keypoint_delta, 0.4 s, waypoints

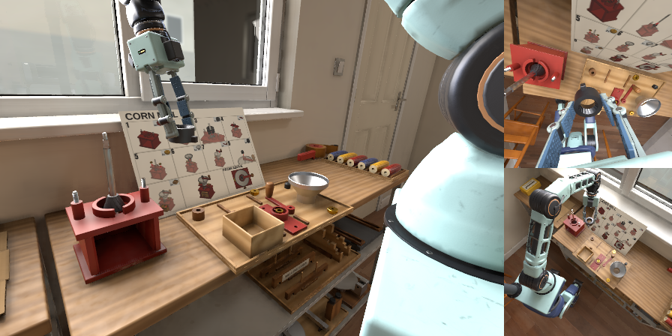R -157 101 570, 29 95 -10, 32 0 95, 56. Base. Camera 358, 2 32 95, 100 -5 0

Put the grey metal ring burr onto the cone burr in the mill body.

R430450438467500497506500453 B500500500
